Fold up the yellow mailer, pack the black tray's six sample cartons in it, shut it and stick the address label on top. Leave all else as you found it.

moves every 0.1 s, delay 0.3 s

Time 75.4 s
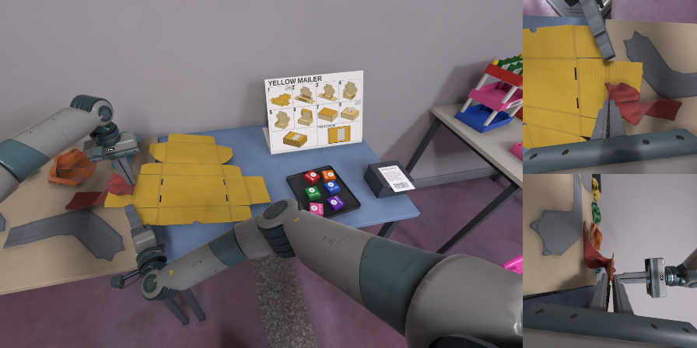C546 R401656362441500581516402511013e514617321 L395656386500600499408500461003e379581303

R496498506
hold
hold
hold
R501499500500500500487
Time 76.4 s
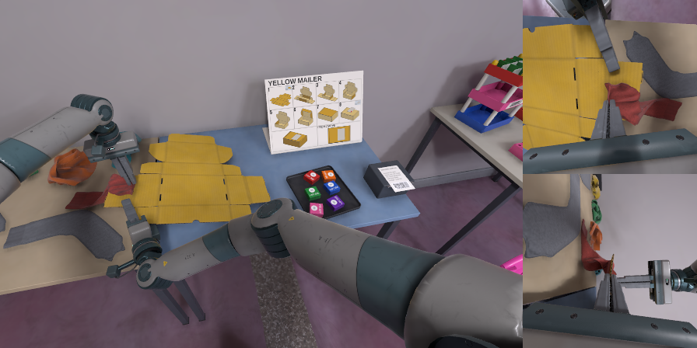C546 R397656366442501581515402512003e512616320 L395656386500600499408500461003e379580303

hold
hold
L501499499500500500514
L501499499500500500513
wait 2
L501493498
L500485498
L498476498500498501500
L495471498501495501500
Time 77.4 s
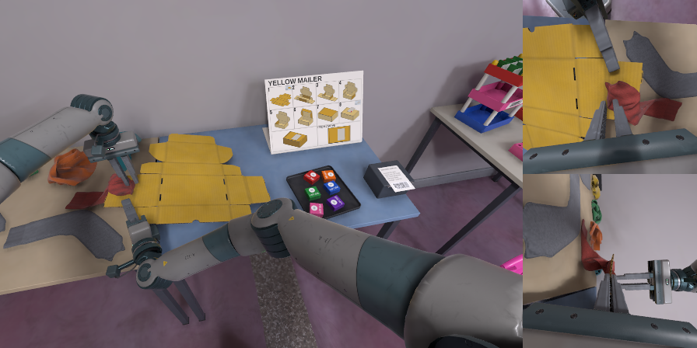C546 R397656366442501581515402512003e512615320 L395656386500600499408500461016e379580303

R504498498 L490473498502487502540
R509498497 L482481496503477503540
R515498496 L477488495503468504540
R519498496e514499509 L473492494504463504540e490497492
R521499497e515499510 L472493493505460505540e490497492
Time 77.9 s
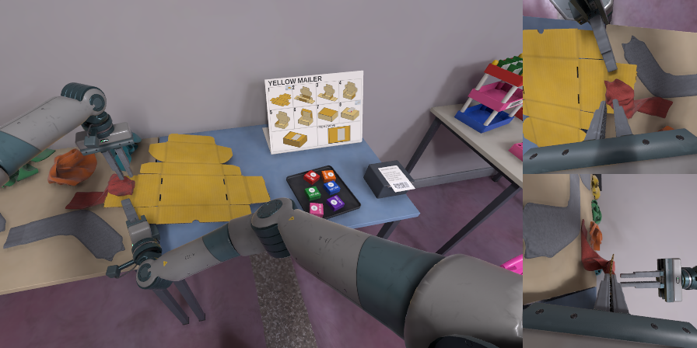C546 R398656366441501581515402512003e512616321 L392646386498600500412499452037e375576301

R521499497e515499509 L473493494505460505520
R521500497 L476493494504465504500
R520499496 L482494495503474503500
R516499497 L489497496502484502500
L496498497
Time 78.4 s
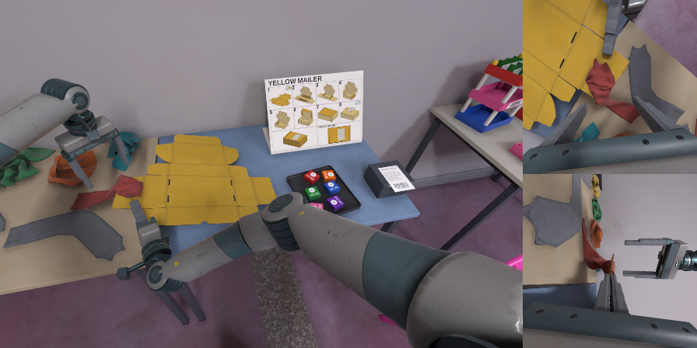C546 R406656365441501581515402512003e520616325 L380643383490599504453499412111e370575297

hold
hold
R501498499
hold
L501499499500499500486
